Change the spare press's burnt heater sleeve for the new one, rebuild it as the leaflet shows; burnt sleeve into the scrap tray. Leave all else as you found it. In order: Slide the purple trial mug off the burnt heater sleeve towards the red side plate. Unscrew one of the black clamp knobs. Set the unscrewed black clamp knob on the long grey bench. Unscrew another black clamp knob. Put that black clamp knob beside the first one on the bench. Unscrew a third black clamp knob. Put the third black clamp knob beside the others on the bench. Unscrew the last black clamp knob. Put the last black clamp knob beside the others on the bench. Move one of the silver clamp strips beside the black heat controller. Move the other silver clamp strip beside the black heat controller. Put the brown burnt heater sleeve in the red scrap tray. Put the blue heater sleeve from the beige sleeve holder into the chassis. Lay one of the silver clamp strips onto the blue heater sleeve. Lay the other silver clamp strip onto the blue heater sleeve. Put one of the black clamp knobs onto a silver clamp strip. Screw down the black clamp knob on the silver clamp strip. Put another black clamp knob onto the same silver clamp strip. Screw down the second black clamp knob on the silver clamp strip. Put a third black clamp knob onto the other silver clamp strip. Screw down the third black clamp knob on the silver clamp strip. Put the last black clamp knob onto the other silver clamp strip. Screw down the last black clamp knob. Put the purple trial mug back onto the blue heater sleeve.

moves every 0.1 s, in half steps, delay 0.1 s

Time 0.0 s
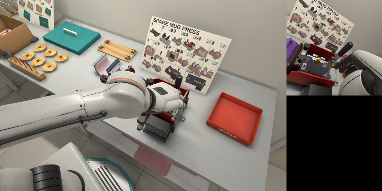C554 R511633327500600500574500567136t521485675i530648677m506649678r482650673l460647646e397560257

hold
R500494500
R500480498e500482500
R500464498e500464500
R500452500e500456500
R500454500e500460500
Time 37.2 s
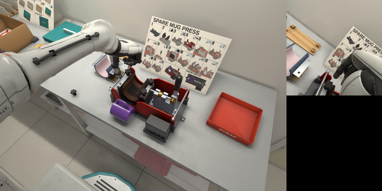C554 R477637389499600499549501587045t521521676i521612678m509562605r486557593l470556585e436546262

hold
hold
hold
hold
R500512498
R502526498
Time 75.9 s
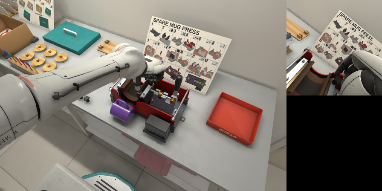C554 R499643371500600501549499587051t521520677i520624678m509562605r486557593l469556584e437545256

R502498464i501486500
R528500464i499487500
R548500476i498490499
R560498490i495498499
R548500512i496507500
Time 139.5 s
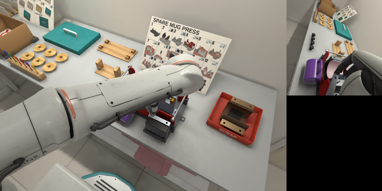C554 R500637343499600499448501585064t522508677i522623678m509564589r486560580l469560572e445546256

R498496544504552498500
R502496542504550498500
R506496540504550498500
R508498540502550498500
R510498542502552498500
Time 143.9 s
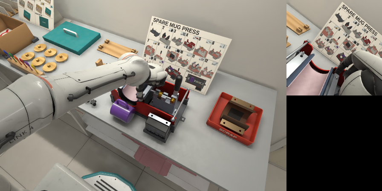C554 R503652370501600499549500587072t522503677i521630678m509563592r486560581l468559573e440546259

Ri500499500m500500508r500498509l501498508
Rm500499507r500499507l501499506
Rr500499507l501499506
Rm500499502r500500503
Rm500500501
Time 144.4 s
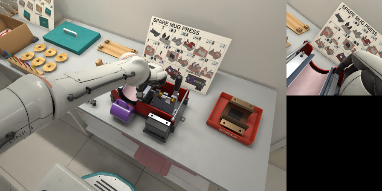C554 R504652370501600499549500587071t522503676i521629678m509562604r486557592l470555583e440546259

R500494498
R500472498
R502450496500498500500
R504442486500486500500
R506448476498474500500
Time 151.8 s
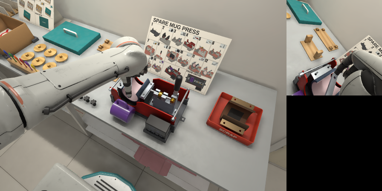C554 R484637368499600498506502600064t522508677i522624678m509564589r486560580l469559573e435544251

R474498548502536498500
R476500546502536498500
R476508546502536498500
R476510546502536498500
R482522538502526496500
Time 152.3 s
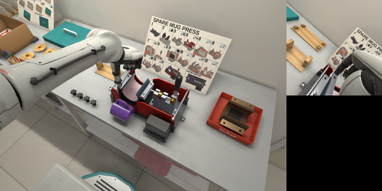C554 R477638381499600499540501592064t522508677i522624678m509564589r486560580l469559573e434545255

R490538522502516496500t502519499i500481499r499501499
R496536508
hold
R500502496502500500500
hold
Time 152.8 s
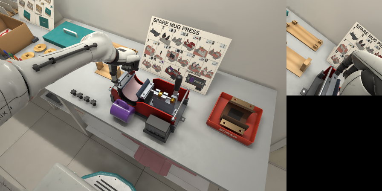C554 R475644386500600500549500587065t523508677i521623678m509564589r485561580l469559573e435546261

hold
R502500498500498502500
R504504498502498504500
R506506498502498504500
R504508498
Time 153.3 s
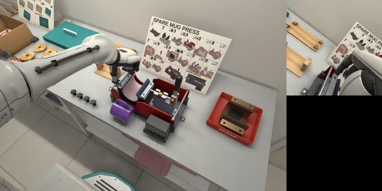C554 R475645386498600501548500588065t523508677i521623678m509564589r485561580l469559573e435546261

R500506498502500502500t500519500i502482500
R500506498
hold
hold
hold
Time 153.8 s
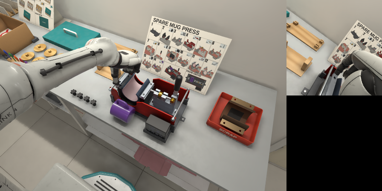C554 R475647386497600501548500588065t523508677i521624678m509564589r485561579l469559573e436546262

hold
Rt499519499
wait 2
R500498496
R500506496
R502514498
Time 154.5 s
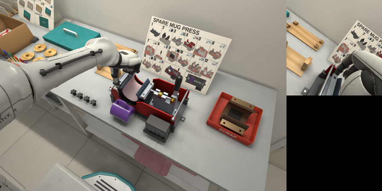C554 R475647386497600502548500588064t521508677i521624678m509564589r485561579l469559573e436546262

R502518498
R500518498t501514500i501486500
R500510496t500505500i500495500
Rt500499500i500501500l500500501
Rt500499500i500501500l500500501
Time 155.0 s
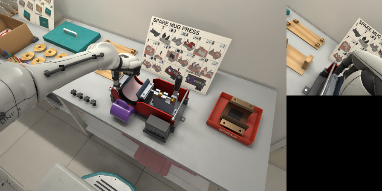C554 R475651386497600502548500588065t522508677i521625678m509564589r485561579l469559573e436546263

R500500498t500498500i500502500l501500500
Rt500498500i500502500l501500500
Rt500497500i500502500
hold
Ri500501500m500498507r501497504l501498505
Rm500497510r501495506l500498504
Ri500501500m500498511r500499507l501497508
Rm500500508r500499504
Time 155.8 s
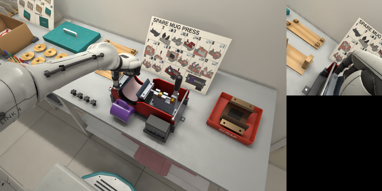C554 R475651386497600501548500588070t522504677i521628678m509562595r486558583l469557576e436546263

Rm500500506r500500503l501499506
R500494498m500500504r500500503l501500503
R500472498r500500503l501500503
R496446496t500503500i500498500r500500505
R472436482500500498500t500508500i500492500
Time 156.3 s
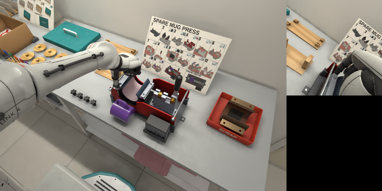C554 R475649386497600501548500588071t522503677i521629678m509562605r486558590l470556583e436546262

R442442464498500498500t500512500i500488500
R418460450t500512500i500488500
R408480444498502498500t500511500i500488500
R404500444t500510500i500488500
R406514450496500500500t500509500i500488500
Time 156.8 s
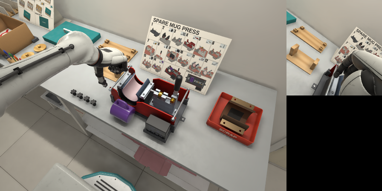C554 R460637377499600502549499587049t522518677i521614678m509562605r486557593l470556585e430544246

R414542460496500500500t500509500i500489500
R426568472t500509500i500494500
R440590484t500499500
R452598494t500506499i501491499m500500498r500500499l500500498
R464588496t500503500i500498500m500500501r500500501l500500501
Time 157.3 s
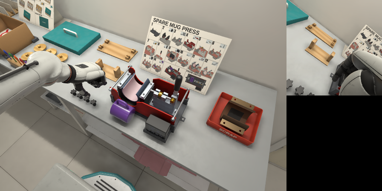C554 R438650368501600501550499587030t522530677i522601678m509562605r486557593l470556585e430544241

R474564498t500506499i500495499m500501500r499500500l500500499
R486536498t500512498i500491498m500500497r500501497l500501497
Rt499501500i499502500m500500501r500500501l501500500
Rr500500501l501500501
Rl500500502
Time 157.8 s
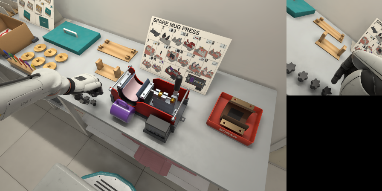C554 R432664368500600500549500587016t522539675i522592677m509561603r486558591l470556582e430544250

Rl500500501
hold
R502500498
hold
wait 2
R504516498
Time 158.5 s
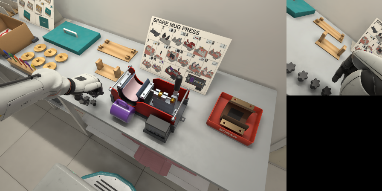C554 R432665368500600500549500587025t521534676i521599678m509562606r486557594l470556585e430544249

R506536498500498500500
R504542498
R502534498
R500520498
hold
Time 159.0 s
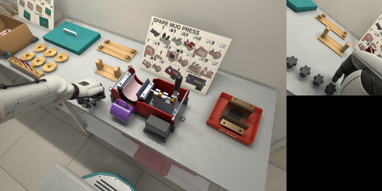C554 R433673367500600500549501587025t521534676i521599678m509562606r486557594l470556585e429545255

hold
R502498498t501503500i500498500
Rt500508500i500492500
Rt500512500i500488500
Rt500511500i501488500
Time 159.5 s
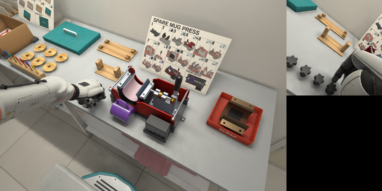C554 R433673367500600500549500587018t521539676i521595678m509561606r486557594l470556585e429545255

Rt500510500
Rt501502499i501496498m500500499r500500499l500500499
Rt501509497i501489496m500500496r500500496l501500496
Rt502515494i503482493m500499495
R500496498t502517495i502484495m500500495r500500496l501501496
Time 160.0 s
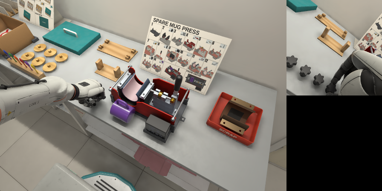C554 R433673367500600500549500587010t521543677i522588678m509562604r486557591l470556582e429545255

R500482498t502519495i503483495m500500495r500500496l501501496
R502466498m500500495r500500496
R502458500m500500496r500501496l501501497
R500462500i502482495m500500496r500501496l500501497
R500474500t501517495m500500496r500501496l500501497
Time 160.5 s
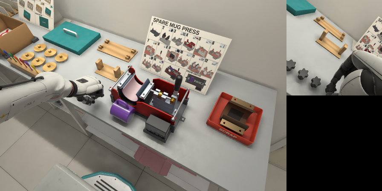C554 R433667367500600500549500587009t521545676i522589678m509562596r486557585l470557577e430544251

hold
Rm500500496r499501497l500501497
R502500498
R502496498t502517495m500501497r499502498l500501498
R506476498
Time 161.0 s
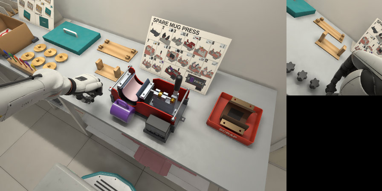C554 R433665367500600500549500587009t521545676i522588678m510562591r486558581l469559573e430544249

R512452498m500502499r500502499
R518424496
R524408496
R534402500
R546412502
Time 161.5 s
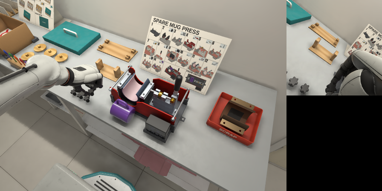C554 R437647367500600501549499587010t521545676i522588678m510564589r486560580l469559572e430544240

R566434506
R584454510
R596478514
R600492514500502498500
R602498514
